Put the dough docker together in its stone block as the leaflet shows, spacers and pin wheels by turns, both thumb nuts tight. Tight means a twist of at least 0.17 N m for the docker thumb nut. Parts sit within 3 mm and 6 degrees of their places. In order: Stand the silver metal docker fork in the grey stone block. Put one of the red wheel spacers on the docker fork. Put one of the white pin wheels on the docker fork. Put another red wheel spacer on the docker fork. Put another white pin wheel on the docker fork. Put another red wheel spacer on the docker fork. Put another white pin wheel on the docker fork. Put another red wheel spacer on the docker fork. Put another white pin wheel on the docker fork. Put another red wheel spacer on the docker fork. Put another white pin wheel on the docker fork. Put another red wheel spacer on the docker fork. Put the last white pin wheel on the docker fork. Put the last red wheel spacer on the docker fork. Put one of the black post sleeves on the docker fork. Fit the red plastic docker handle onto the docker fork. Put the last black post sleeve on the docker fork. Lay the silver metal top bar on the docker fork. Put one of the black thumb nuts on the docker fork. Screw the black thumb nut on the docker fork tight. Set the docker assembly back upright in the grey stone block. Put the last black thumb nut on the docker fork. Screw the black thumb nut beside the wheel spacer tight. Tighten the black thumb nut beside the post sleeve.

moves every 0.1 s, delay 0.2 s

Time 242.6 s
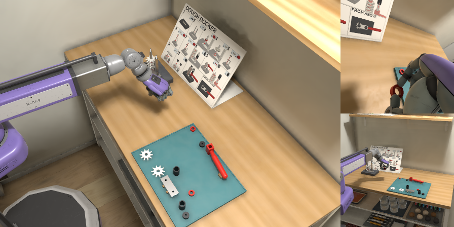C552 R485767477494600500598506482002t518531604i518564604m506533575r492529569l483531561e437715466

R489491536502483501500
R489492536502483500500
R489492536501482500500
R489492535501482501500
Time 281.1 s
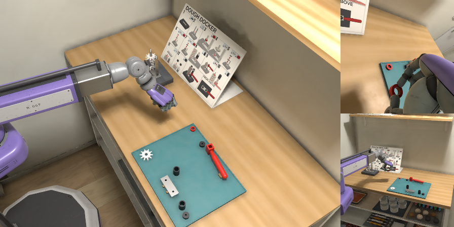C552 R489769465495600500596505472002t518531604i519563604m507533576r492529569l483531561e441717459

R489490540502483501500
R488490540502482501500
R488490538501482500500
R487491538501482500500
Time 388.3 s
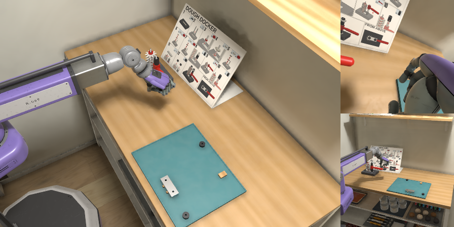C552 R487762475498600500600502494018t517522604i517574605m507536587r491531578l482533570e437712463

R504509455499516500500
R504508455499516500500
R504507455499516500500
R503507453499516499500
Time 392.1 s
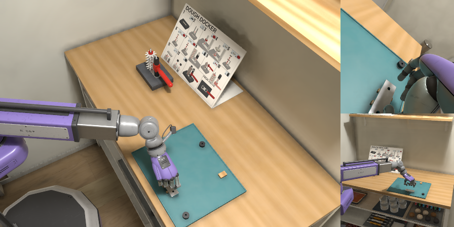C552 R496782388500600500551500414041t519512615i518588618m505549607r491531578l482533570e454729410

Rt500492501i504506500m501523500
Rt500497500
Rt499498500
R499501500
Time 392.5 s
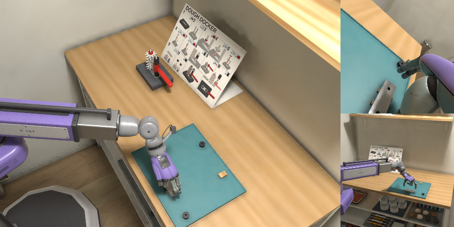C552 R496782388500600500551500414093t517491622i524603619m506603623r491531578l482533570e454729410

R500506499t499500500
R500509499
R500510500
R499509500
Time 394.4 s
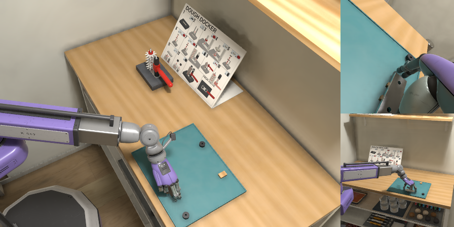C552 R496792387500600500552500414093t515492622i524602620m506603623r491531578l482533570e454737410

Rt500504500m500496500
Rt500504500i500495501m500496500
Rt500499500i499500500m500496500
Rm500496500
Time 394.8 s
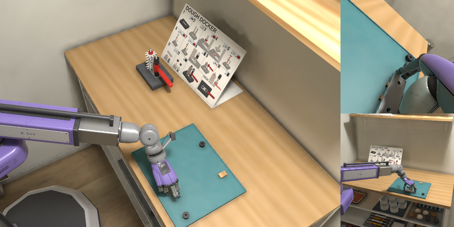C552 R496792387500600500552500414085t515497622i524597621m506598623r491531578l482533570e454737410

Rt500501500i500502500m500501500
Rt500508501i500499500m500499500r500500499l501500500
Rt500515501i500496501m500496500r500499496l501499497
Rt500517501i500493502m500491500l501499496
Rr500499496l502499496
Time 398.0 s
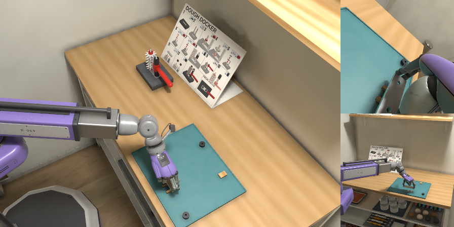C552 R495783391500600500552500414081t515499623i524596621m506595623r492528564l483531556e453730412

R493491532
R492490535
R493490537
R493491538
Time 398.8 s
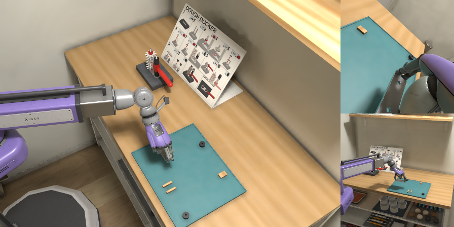C552 R490775418500600500552500414081t515499623i524596621m506595623r492528564l483531556e448724434

R492492536
R492493536
R492492536
R492490536
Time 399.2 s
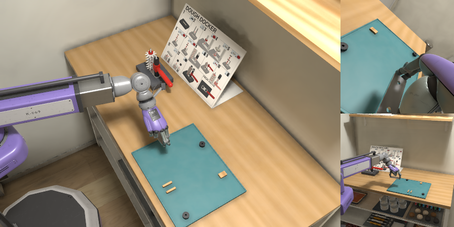C552 R487772433500600500552500414081t515499623i524596621m506595623r492528564l483531556e445721446

R492490536
R493491536
R493491535
R493491536
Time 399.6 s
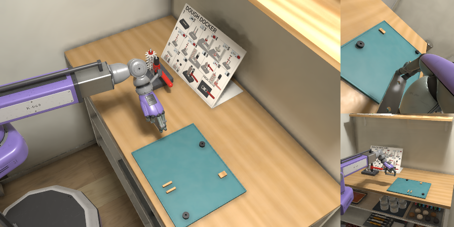C552 R483769448500600500551500414081t515499623i524596621m506595623r492528564l483531556e443718458

R493493537
R494493537
R494492536
R494491536
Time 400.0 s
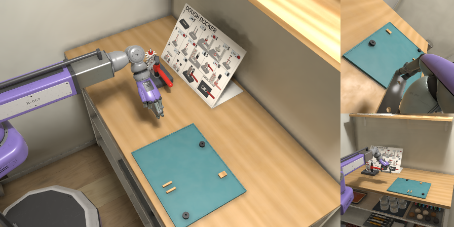C552 R480766463500600500551500414081t515499623i524596621m506595623r492528564l483531556e441716471

R493491536501500500500
R492491536
R493491535t501515500
R494491535
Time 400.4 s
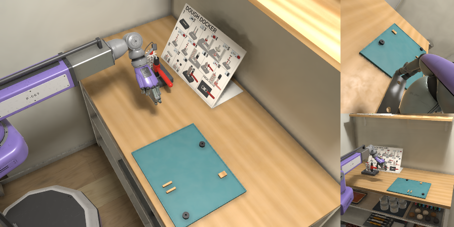C552 R477762478500600500551500414081t515499623i524596621m506595623r492528564l483531556e439713484

R494492534
R493492535
R492492536
R492491537500500499500
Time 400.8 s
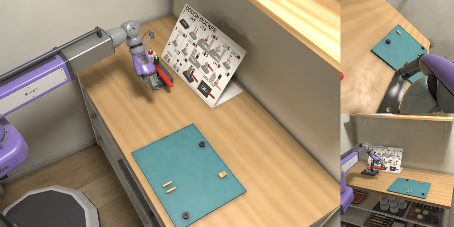C552 R475759492500600500551500414081t515499622i524596621m506595623r492528564l483531556e438710496

R492491535
R492490535501500500500
R493491533
R495493531
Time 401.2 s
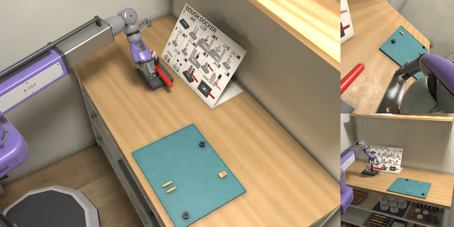C552 R471756508501600500551499414081t515499622i524596621m506595623r492528564l483531556e435708510

R498495527
R500497524
R503499522
R504501522
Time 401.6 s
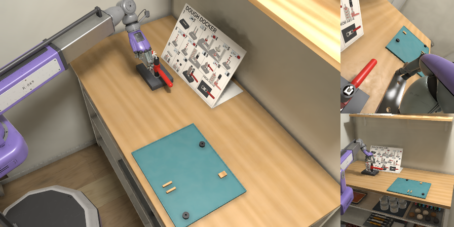C552 R469754520501600501551500414081t515499622i524596621m506595623r492528564l483531556e434705522

R504501522
R504501521
R504501517
R504501512
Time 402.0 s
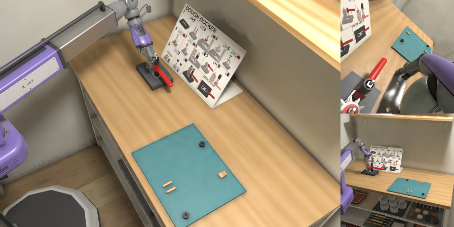C552 R471754530501600501551500414081t515499622i524596621m506595623r492528564l483531556e436706531

R505501508
R505501506
R503500503
hold
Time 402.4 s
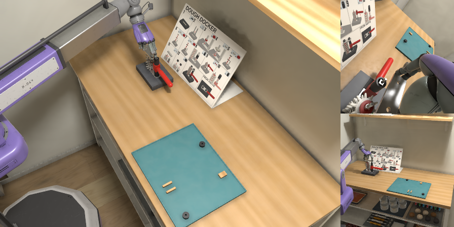C552 R473755535501600501551500414081t515499622i524596621m506595623r492528564l483531556e438706537

hold
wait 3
R500498498
R500498497
hold
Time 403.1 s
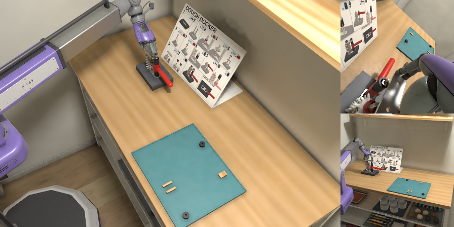C552 R473755536501600501551500414081t515499622i524596621m506595623r492528564l483531556e439707538

hold
hold
R502499500500500499500
R505499502
R506500503500500498500
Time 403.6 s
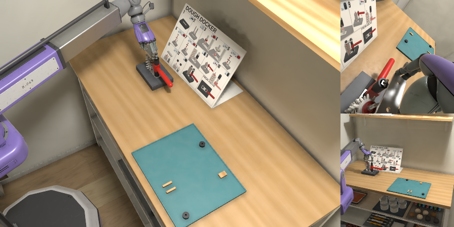C552 R473755536501600501551500414081t515499622i524596621m506595623r492528564l483531556e439706538

R506500502
R505500502
R505500501501500499500
R504502500
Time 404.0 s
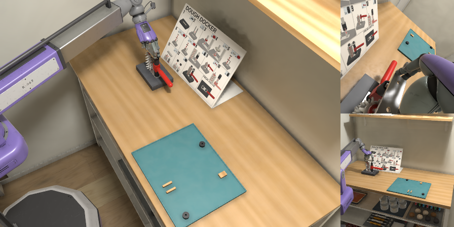C552 R476756537503600501551499414081t515499622i524596621m506595623r492528564l483531556e440707539

R501502499
R500501499
hold
hold
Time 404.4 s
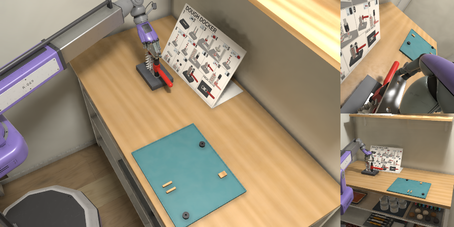C552 R477757538504600502551499414081t515499622i524596621m506595623r492528564l483531556e441708540

hold
R499500498
R499501498
R500502498
R500501499
R500501499
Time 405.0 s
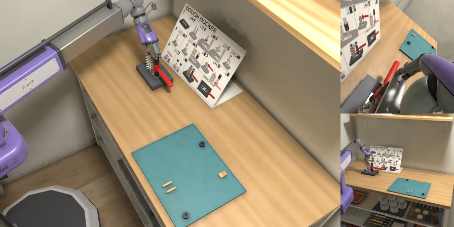C552 R477757538504600502551499414081t516499622i524596621m506595623r492528564l483531556e441709539

R500502499
R500502499
R500501499
R500500499
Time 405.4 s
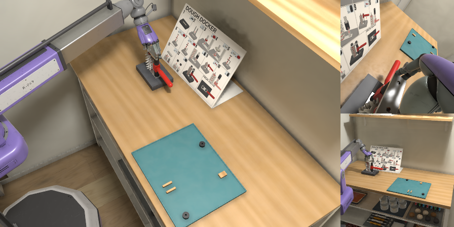C552 R477759538504600502551499414081t516499622i524596621m506595623r492528564l483531556e441710539

hold
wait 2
R500501498t499515500i500495501
R499503498
R499504499
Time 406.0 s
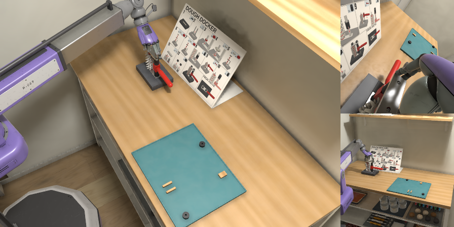C552 R477759538504600502551499414081t516499622i524596621m506595623r492528564l483531556e441710540

R500504499
R500503499
R500502499
hold
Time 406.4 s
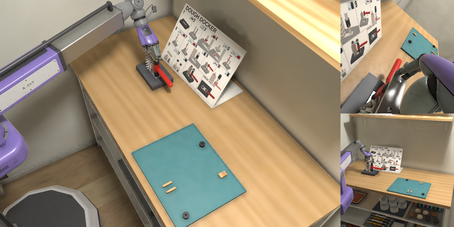C552 R477761538504600502551499414081t515499622i524596621m506595623r492528564l483531556e441712540

hold
hold
R500500499t501515501
hold
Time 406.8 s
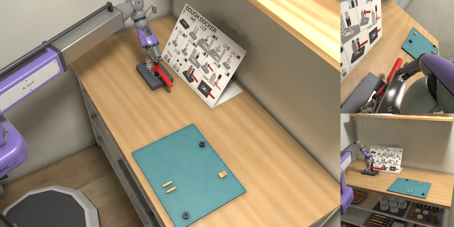C552 R477762538504600502551499414081t514499622i524596621m506595623r492528564l483531556e441712540

hold
R500500498t501512501i500497501m500493501
Rt500504500i500499500m500498500r500500499
Rt500499500i500501500m500501500r500500501
R500500499r499500500
Rt500499500i500501500m500501500r500500499
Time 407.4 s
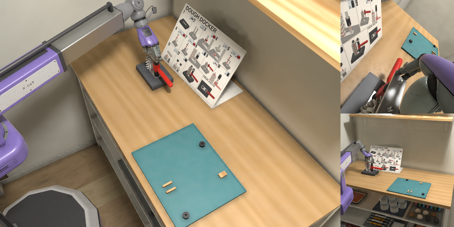C552 R477762538504600502551499414083t515498622i524597621m506596623r492528564l483531556e441713540

Rt500499500i500501500m500501500r500500499
Rt500497500i500503499m500503500
Rt500493500i500506498m500507500r500500503l500500503
Rm500507500l500500508
Rr499502508l500500506
Rr499501506l500501509
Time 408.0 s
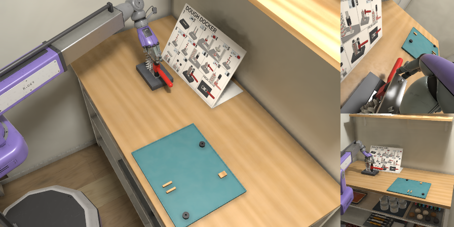C552 R477762538504600502551499414093t514492622i524602620m506602623r492528566l483531558e442713540

hold
Rr500501503l500501505
Rr500501503l500502504
Rl500501502
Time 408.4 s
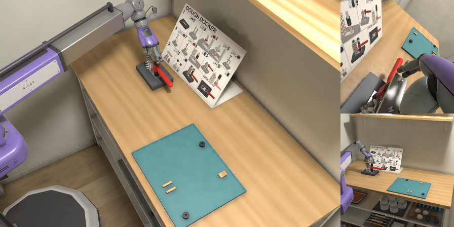C552 R477762538504600502551499414093t514490622i524604619m506604623r491530575l482531567e442713540

Rr500501502l500501502
Rl500500502
hold
R499494499
R499486499
R499480498
R500477498
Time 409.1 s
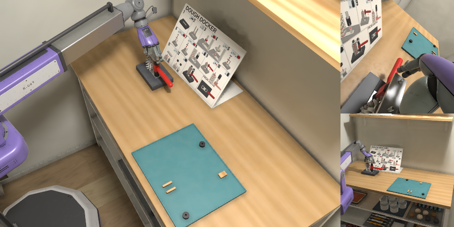C552 R477762538504600502551499414093t514490622i524604619m506604623r492531578l482532570e441712540

R505480491
R511487479500499500500
R516494467500498500500
R518495460500498500500
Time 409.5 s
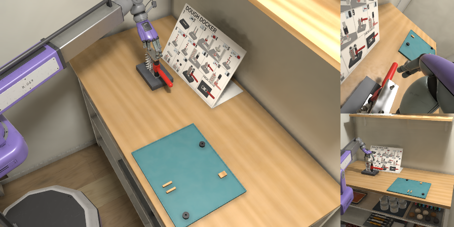C552 R478754537504600502551500414093t514490622i524604619m506604623r492531578l482532570e442705539

R520497457500498500500
R519501457499497500500
R519507458499496500500
R520511458500496500500
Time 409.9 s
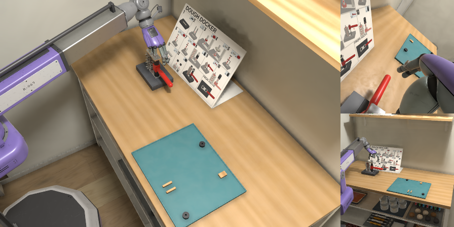C552 R485752522503600502554500416093t514490622i524604619m506604623r492531578l482532570e448704525

R521514458500496500500
R520513457500496500500
R519513457499496500500
R519512456499496500500
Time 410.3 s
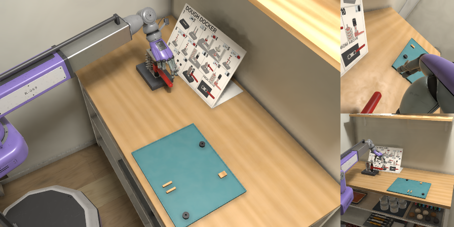C552 R494756506503600502558500419093t514490622i524604619m506605623r492531578l482532570e454708509

R519513456500496500500
R519513456500496500500
R519514456500496500500
R518514458499496500500
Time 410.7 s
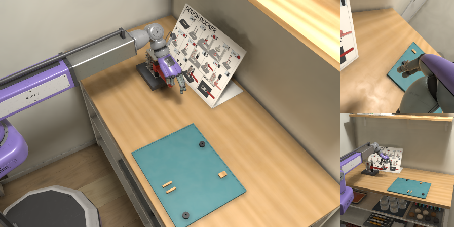C552 R502762489502600501563500422093t514490622i524604619m506605623r492531578l482532570e460712494

R519514458499496500500
R519514459500496500500
R519514459500496500500
R518513459500496500500
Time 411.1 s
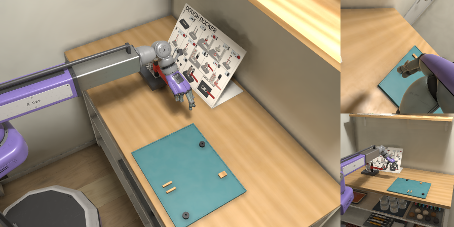C552 R511768472501600500567500426093t514490622i524604619m506605623r492531578l482532570e466718478

R519513459499496500500
R520514460499496500500
R519514462500496500500
R516511466500496500500
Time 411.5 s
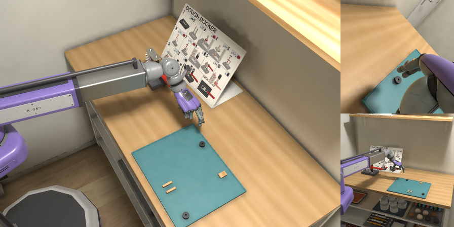C552 R519774455500600501572500430093t514490622i524604619m506605623r492531578l482532570e472723463

R513510470
R510511476
R507511481
R506509485
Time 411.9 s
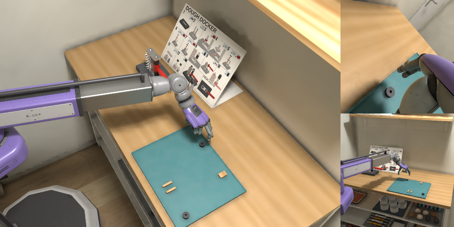C552 R526779442499600500575501434093t514490622i524604619m506605623r492531578l482532570e479727450

R504506488
R502503494
hold
hold
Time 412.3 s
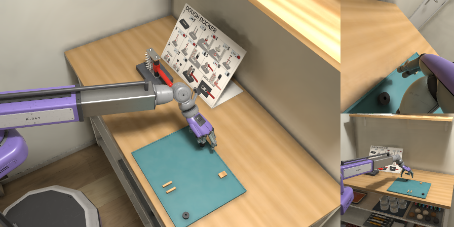C552 R529784435499600500575501434093t514490622i524604619m506605623r492531578l482532570e482731445

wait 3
R499499500
hold
hold
R499499500i499500500
Ri497500500m499488501
Ri495500500m498459493
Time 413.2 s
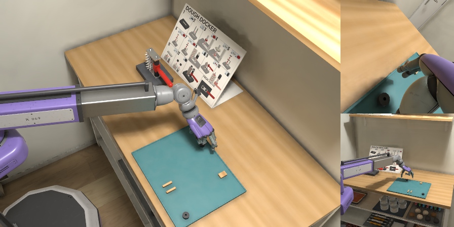C552 R529784435500600500575500434093t514490622i524604619m506605623r492531578l482532570e482731445

R499499500i493500500m499445481
Rm501450469
hold
Rm501489485
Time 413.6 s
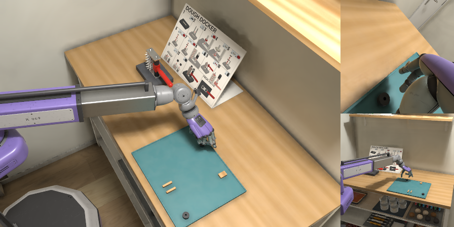C552 R529784435500600500575500434075t514490622i518604619m504557612r492531578l482532570e481731445

Rm500495492
Rm500497493
R499500500t500504500i499497501
R500504500t500508500i499494502
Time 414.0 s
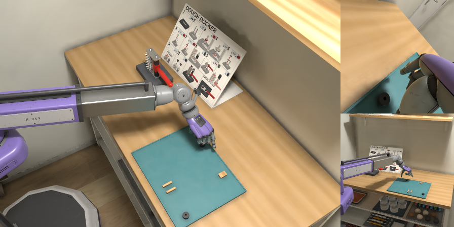C552 R529784435500600500575500434066t514490622i516604619m506537590r492531578l482532570e481731445

R500506499t500510500i499491503
R500507499t501511500i500490503
R499506500t501509497i500490498
R499505501t500511489i500490491
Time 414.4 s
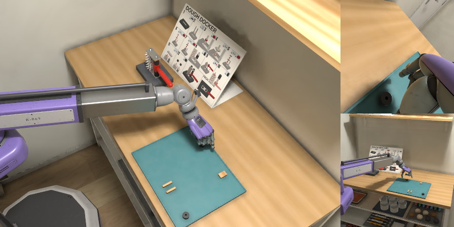C552 R530786435500600500575500434053t515498622i515596621m506536587r492531578l482532570e482733445

R499505500t500510487i501490486
R499506500t500509488i501490486
R499507500t501509493i501490492
R499507500t501506496i501496496
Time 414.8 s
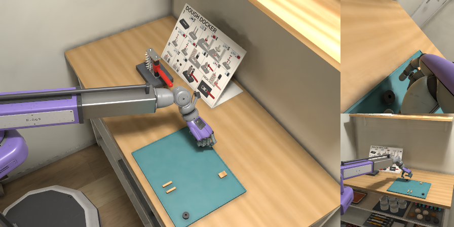C552 R529789435500600500575500434032t515512611i516582611m506536587r492531578l482532570e482735445

R499507500t501505498i501497499
R499506500t501504498i501497500
R499504500t500501500i500497500
Rt500504499i500494498m501499498r500499497l501500499
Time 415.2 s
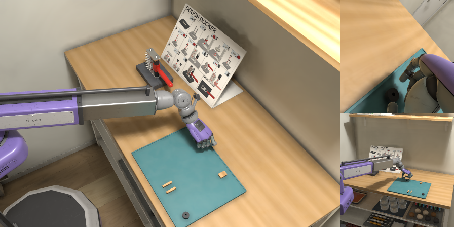C552 R529792435500600500575500434021t517520606i517576605m506536586r492531578l482532570e482738445

Rt500500499i500499500m501500500r499500500l500500501
Rt500503499i500497499r500500499l501500500
Rt500500499i500501501r500500501l500501501
R500500500
R499502499t500499500
R499504498i500501500m499500501
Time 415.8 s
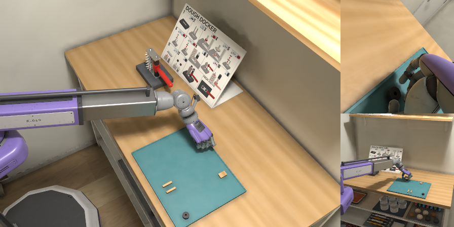C552 R529793435500600500575500434015t517524604i517571605m507536586r491531578l482532570e482739445

R498505498
R499506499
R499506500
R499505500
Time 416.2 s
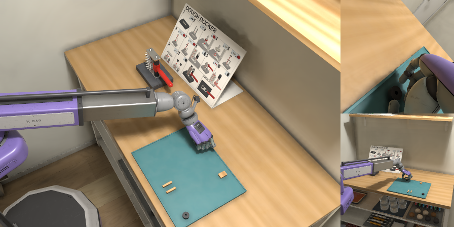C552 R529794435500600500575500434016t517523604i517573605m506536587r491531579l482533570e482740445

R499503500
hold
hold
hold
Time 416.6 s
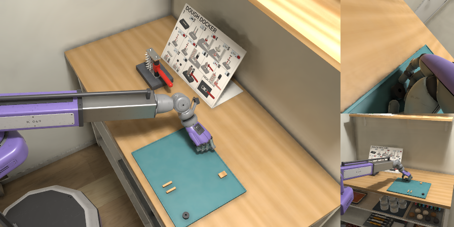C552 R529797435500600500575500434016t517523604i517573605m506536587r491531579l482533570e481742445

Rt501503500i500496500
Rt501505500i500495500
Ri500495500
Rt500503500i500495500
Rt500502500i501495499
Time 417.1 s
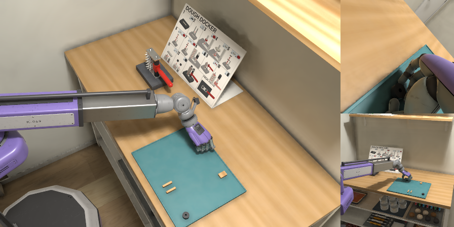C552 R529797435500600500575500434011t517526604i517569605m506536587r491531579l482533570e481742445

Rt500502500i501495499
Ri500499500
Rt500500499i500498499m500500499r500500498
Rt500502498i500496498m501498496r500499496l501499497
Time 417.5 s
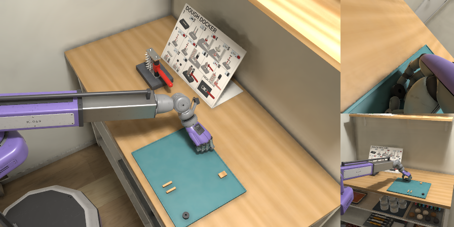C552 R529797435500600500575500434007t517528604i518565605m506536587r491531579l482533570e481742445

Ri501496498
Rt501504499i501495498m500498496r500499496l502499496
Rm500498496r500499496l502499496
Rt500503499m500498496r500499496
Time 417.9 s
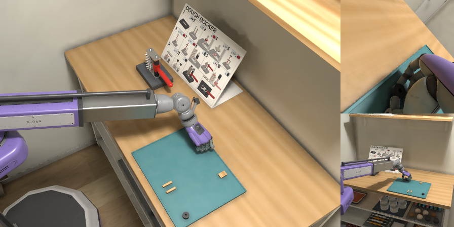C552 R529797435500600500575500434005t518529604i518564605m507534583r492530575l482532567e481742445

Rm500499496r500499496l501499496
Rm500499496r500499496
hold
Rm500500497r500499496l500500498
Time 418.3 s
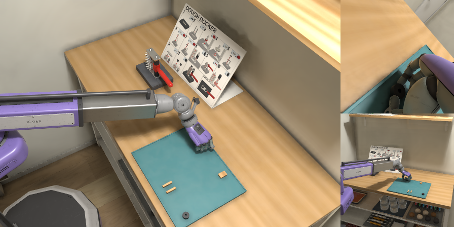C552 R529797435500600500575500434004t518529604i518564605m507532579r492529572l484530562e481742445

hold
hold
Rm500500498r500500498l501501499
hold
hold
Rm500501499r500501498
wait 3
R499495499
R499492499r499501498l500500501
R499489500500499500500
